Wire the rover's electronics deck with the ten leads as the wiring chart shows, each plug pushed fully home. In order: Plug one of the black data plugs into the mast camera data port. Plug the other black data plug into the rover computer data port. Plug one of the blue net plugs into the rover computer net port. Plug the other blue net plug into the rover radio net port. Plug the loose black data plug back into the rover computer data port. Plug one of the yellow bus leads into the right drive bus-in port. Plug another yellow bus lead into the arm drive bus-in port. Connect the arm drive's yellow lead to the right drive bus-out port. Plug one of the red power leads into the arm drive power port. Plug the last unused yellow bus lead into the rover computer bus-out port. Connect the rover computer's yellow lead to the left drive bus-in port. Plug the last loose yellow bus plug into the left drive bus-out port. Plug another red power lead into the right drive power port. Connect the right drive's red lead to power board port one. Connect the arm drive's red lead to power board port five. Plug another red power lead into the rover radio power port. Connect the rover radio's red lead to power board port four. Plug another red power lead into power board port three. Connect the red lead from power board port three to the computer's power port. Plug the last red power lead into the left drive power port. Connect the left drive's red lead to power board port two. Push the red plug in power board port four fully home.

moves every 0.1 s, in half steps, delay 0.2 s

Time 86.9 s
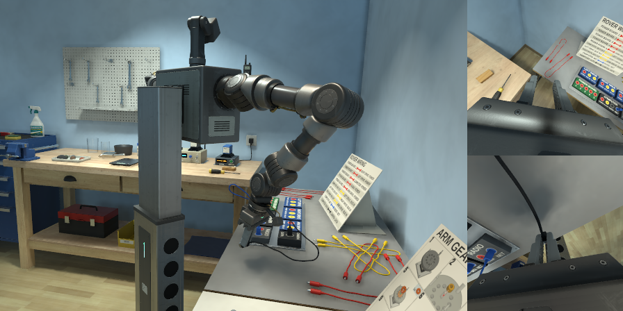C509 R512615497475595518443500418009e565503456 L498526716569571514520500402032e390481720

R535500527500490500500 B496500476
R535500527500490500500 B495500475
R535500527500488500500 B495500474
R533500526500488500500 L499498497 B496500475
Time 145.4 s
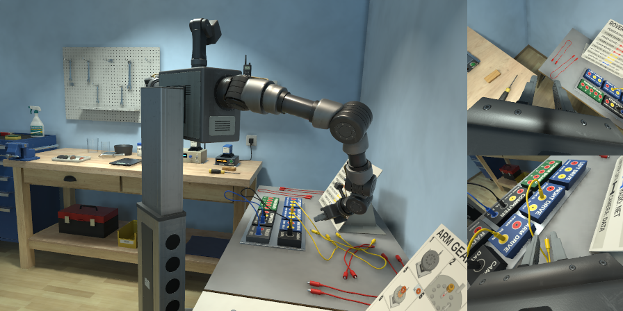C509 R587614558457558570585500552022e586515490 L495526726569571516522500403032e388484728

hold
hold
hold
hold
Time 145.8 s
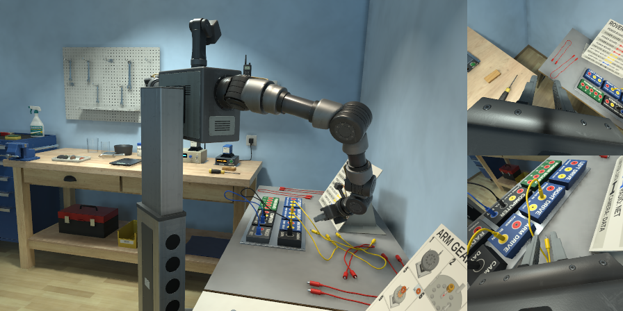C509 R587615558457558570585500552022e586515490 L495526726569571516522500403032e388484728

R494510504500498500507
R490520509
R490536509499496502500
R496544505
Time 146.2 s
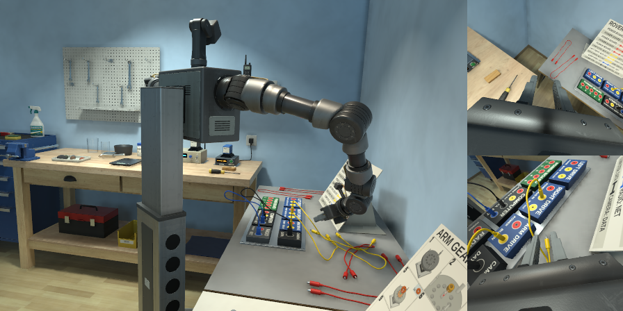C509 R587615558457558570585500553022e586515491 L494526726569571516522500403032e388484728

R497548501
R496546499
R496534501
R496522499
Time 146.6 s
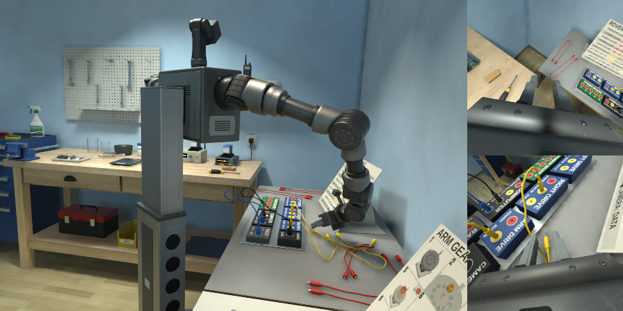C509 R586623559455558569584501554029e587521495 L494526726569571516522500403032e388484728

R500510500
hold
hold
hold
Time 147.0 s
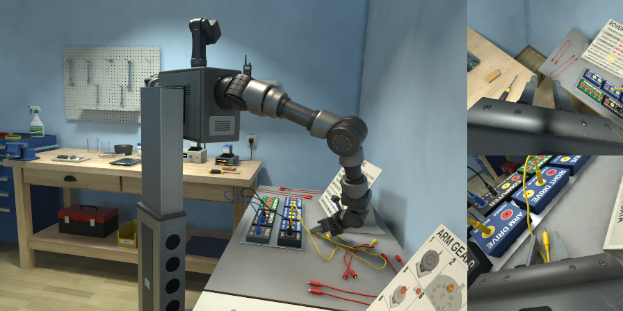C509 R585627559455557569584500554029e587525497 L494525726569571516523500403032e388484728

hold
hold
hold
hold
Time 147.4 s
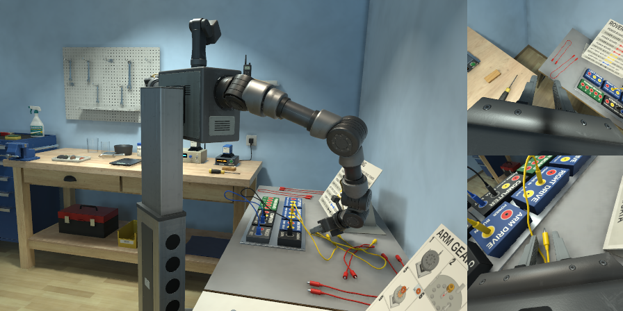C509 R585627559455557569584501554029e587525497 L494526726569571516522500403032e388484728

hold
hold
hold
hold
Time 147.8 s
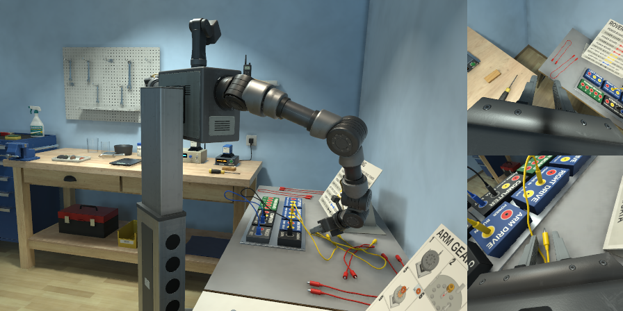C509 R585627559455557569584501554029e587525497 L494526726569571516522500403032e388484728

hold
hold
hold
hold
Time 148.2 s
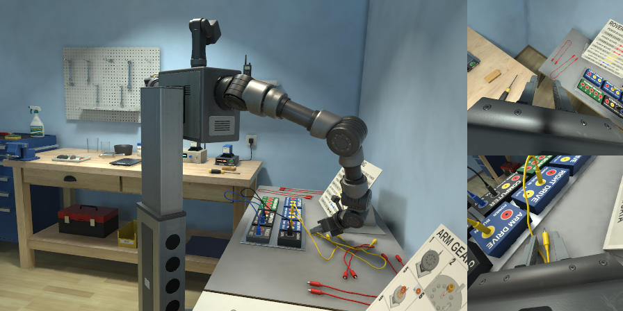C509 R585627559455557569584501554029e587525497 L494526726569571516523500403032e388484728

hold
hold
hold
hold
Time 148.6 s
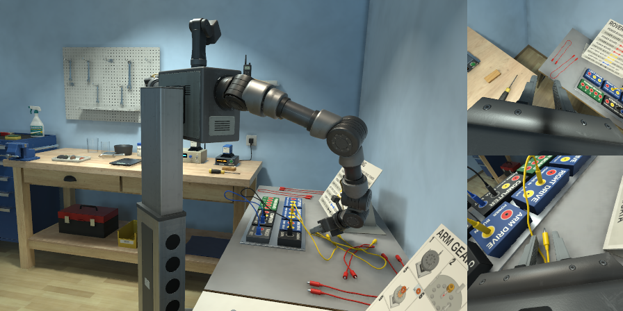C509 R585627559455557569584501554029e587525497 L494526726569571516522500403032e388484728

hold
R499504497501500498471
hold
hold
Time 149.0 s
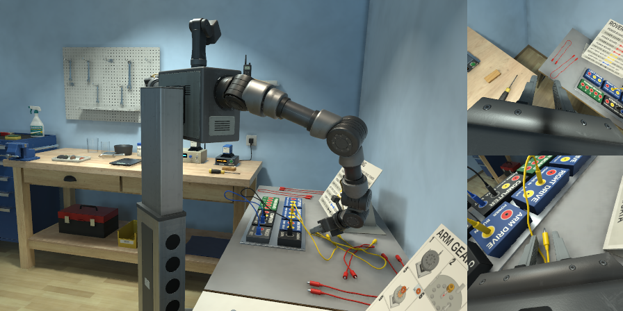C509 R585627559455557569584501554029e587525497 L494526726569571516522500403032e388484728

hold
hold
R504504501
hold
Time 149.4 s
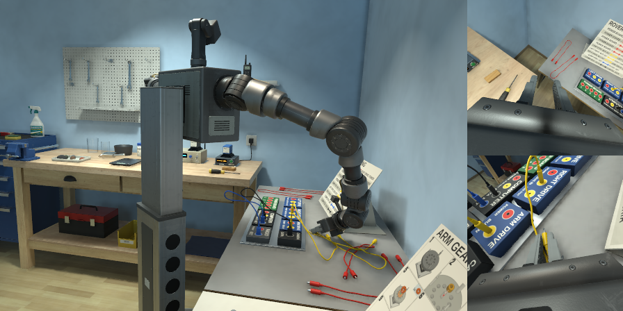C509 R584627559455557569584500554011e587526497 L494525726569571516522500403032e388484728

R504494501
R504478501
R502450501
R498422499
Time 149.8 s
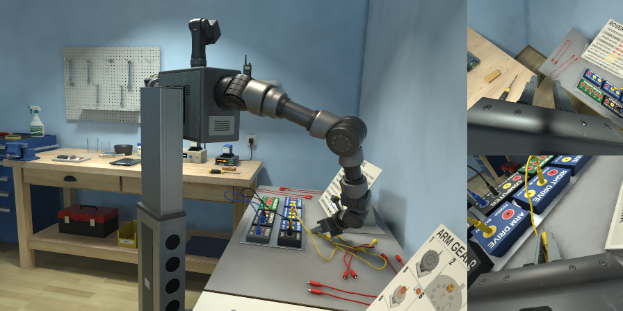C509 R585627559455557569584500554010e587525497 L494526726569571516522500403032e388484728

R498408499499500502500
R496412501497500503500
R499410502494502506500
R503398503490504509500
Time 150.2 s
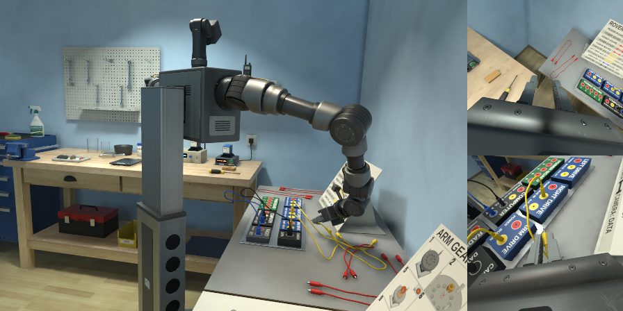C509 R585615559456558569584500554010e587515491 L495526726569571516523500403032e388484728

R499378504481510517500
R488360504470518525500
R475360512453530537500
R464372524437540548500
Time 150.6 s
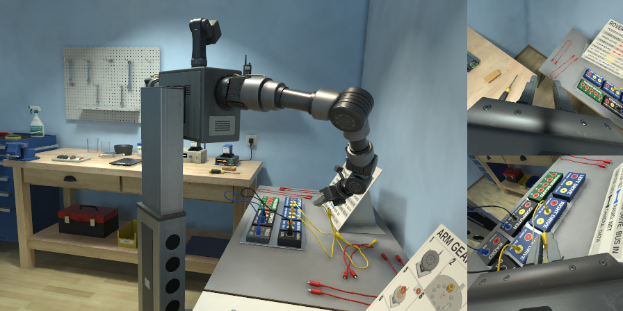C509 R585596560455560567586508550010e583504482 L495526726569571516523500403032e388484728

R458402536426548553500
R457434544421552551500
R458464547418556546500
R456482546417558543500
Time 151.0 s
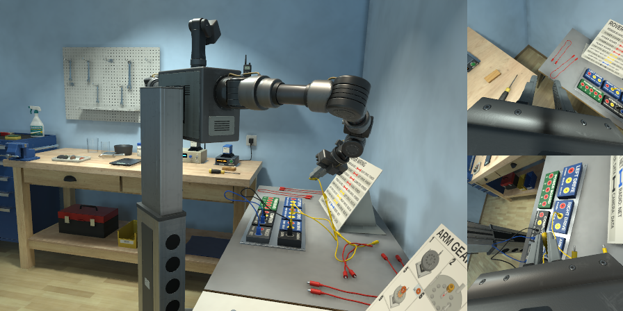C509 R579571563452570554587545518010e579497477 L494525725569571516523500403032e388484728

R453498543417562537500
R449508542417564530500e558480601
R450524540417564526500
R453538537416564522500
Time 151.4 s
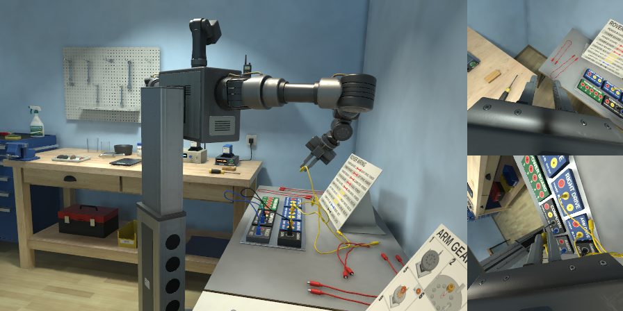C509 R571567572447579532567562458010e589493491 L495526726569571516523500403032e388484728

R461562533418564516500
R467586529420562510500
R477614517437548505500
R485634507459532503500
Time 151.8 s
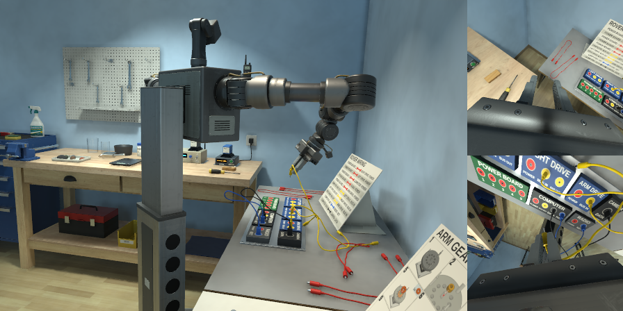C509 R561574579445583510530531410010e599493514 L494526726569571516523500403032e388484728

R494636500481516500500e499578552
R501628496e494570536
R511598498e493552525
R518566498501502498500e495534515
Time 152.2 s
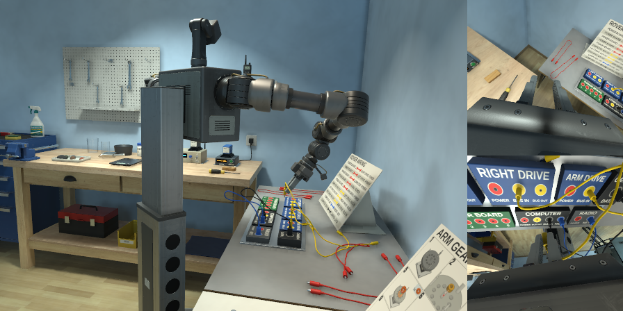C509 R558597581443582496507500400010e601507531 L494526726569571516523500403032e388484728

R530532498
R541512493
R541500493
R528496493
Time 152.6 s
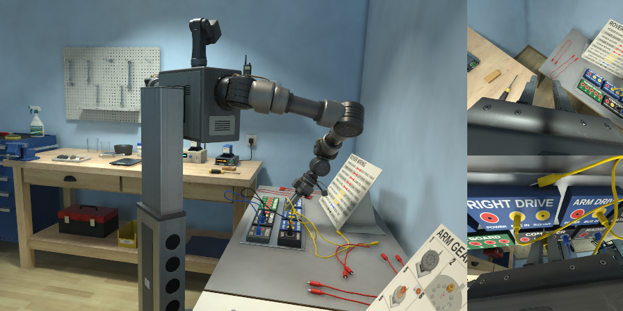C509 R561612581443582497505500400010e600515535 L495526726569571516523500403032e388484728

R514498496
hold
hold
hold
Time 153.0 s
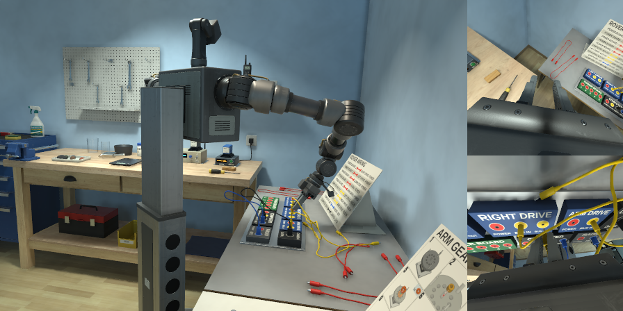C509 R567612580443582497505500400010e601513535 L494526726569571516523500403032e388484728

hold
R499502502
R499508504499500502500
R499512504
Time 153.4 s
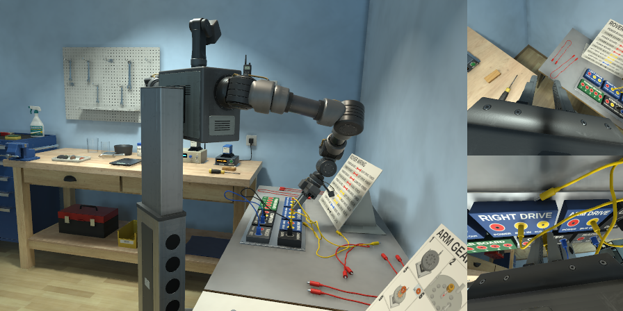C509 R567612580443582497505500400010e601514535 L494526726569571516523500403032e388484728

R497512501
R498512499
R500512500
R500512500
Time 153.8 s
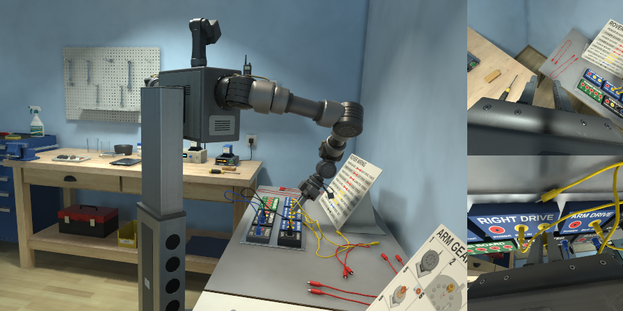C509 R567614580443582497505500400010e601515536 L494526726569571516523500403032e388484728

R499514502
R497518501
R497518501
R497516501
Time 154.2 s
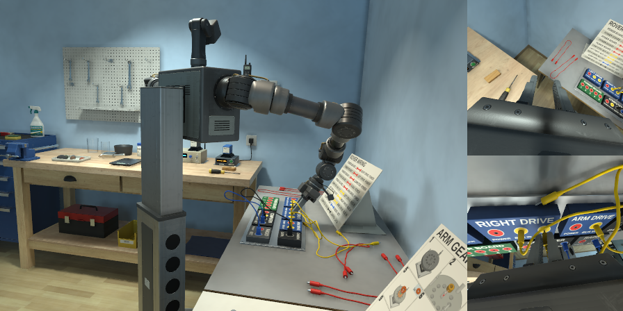C509 R567616580443582496506499400010e600516537 L494525726569571516522500403032e388484728

R497518501
R497520501
R497522501
R500500500500500500500
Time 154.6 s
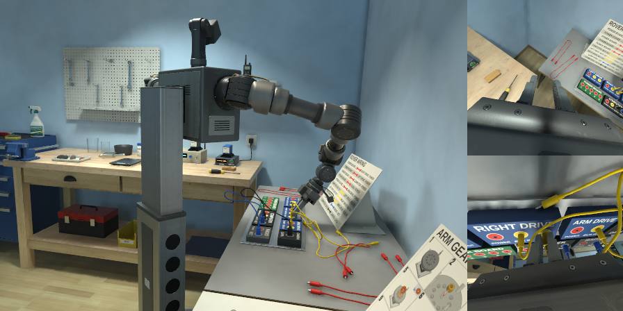C509 R567618580443582496506499400010e600518538 L494526726569571516522500403032e388484728

R500500500501500498500
hold
hold
hold
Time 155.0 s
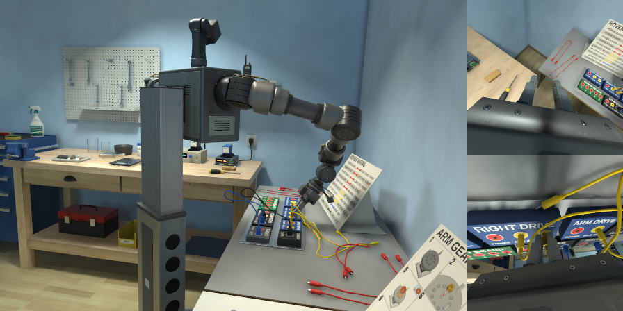C509 R567618580442582496506499400010e600518538 L494526726569571516523500403032e388484728

hold
R499500502500500500520
hold
hold
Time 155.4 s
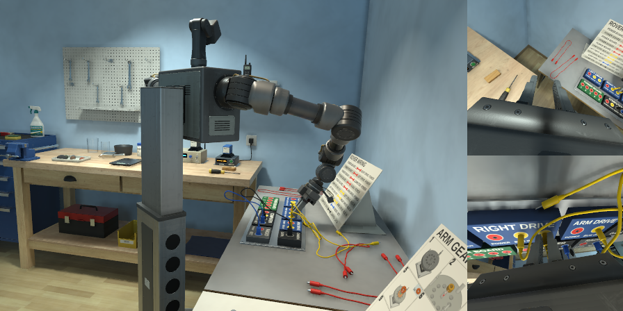C509 R567618580443582496506500400010e600518537 L494525726569571516523500403032e388484728

hold
R498500499
hold
R500498500
